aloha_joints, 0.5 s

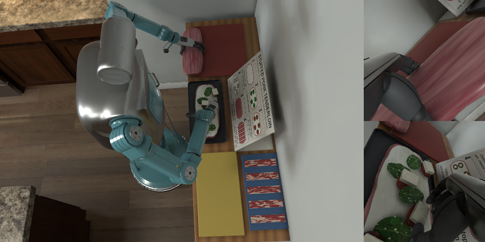R joints 38 25 -73 99 33 -52 14, 377 2 897, 0 0 -100, 55 83 0, 26, tips 16 18 107, 16 75 107, 6 43 74. L joints -31 58 -8 96 -5 -1 57, 332 430 862, 27 -6 -96, -95 16 -28, 96, tips 16 21 118, 22 -111 121, 2 -107 122. Torso joints 451. Base. Camera 288 -636 2367, -4 39 -92, 99 -11 -9
[-0.540, 1.011, -0.139, 1.678, -0.087, -0.024, 1.003, 1.00, 0.016, 0.021, 0.118, 0.022, -0.111, 0.121, 0.002, -0.107, 0.122, 0.663, 0.434, -1.274, 1.729, 0.569, -0.901, 0.247, 0.27, 0.016, 0.018, 0.107, 0.016, 0.075, 0.107, 0.006, 0.043, 0.074, 0.451, 0.000, 0.000, 0.000]

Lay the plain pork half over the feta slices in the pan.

[-0.547, 1.015, -0.132, 1.687, -0.086, -0.030, 1.004, 1.00, 0.014, 0.016, 0.119, 0.022, -0.108, 0.122, 0.003, -0.094, 0.122, 0.551, 0.397, -1.193, 1.830, 0.305, -1.077, 0.536, 0.27, 0.016, 0.018, 0.107, 0.016, 0.076, 0.107, 0.006, 0.043, 0.074, 0.451, 0.000, 0.000, 0.000]
